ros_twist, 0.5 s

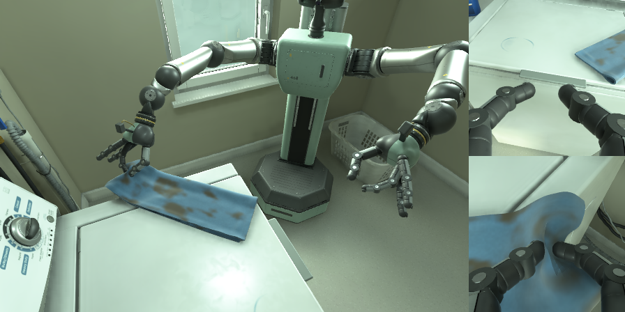R 910 -389 975, 74 -2 -67, -3 -100 -1, 4, tips 0 -9 143, 23 104 128, 0 13 142, -23 103 128. L 827 234 1086, 73 -56 -38, -61 -79 0, 22, tips 0 20 145, 23 -103 129, 0 -19 147, -23 -101 131. Camera 1307 128 1537, -68 -29 -67, -37 93 -3

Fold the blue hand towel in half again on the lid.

right_twist: {linear: {x: 0.000, y: 0.133, z: 0.119}, angular: {x: 0.00, y: -0.04, z: 0.02}}
right_gripper: {position: 0.000}
right_thumb: {thumb_x: 0.000, thumb_y: 0.000, thumb_z: 0.000}
right_index: {index_x: 0.000, index_y: 0.000, index_z: 0.000}
right_middle: {middle_x: 0.000, middle_y: 0.000, middle_z: 0.000}
right_ring: {ring_x: 0.000, ring_y: 0.000, ring_z: 0.000}
left_twist: {linear: {x: 0.000, y: 0.001, z: 0.000}, angular: {x: 0.00, y: 0.00, z: 0.00}}
left_gripper: {position: 0.022}
left_thumb: {thumb_x: 0.000, thumb_y: 0.000, thumb_z: 0.000}
left_index: {index_x: 0.000, index_y: 0.000, index_z: 0.000}
left_middle: {middle_x: 0.000, middle_y: 0.000, middle_z: 0.000}
left_ring: {ring_x: 0.000, ring_y: 0.000, ring_z: 0.000}
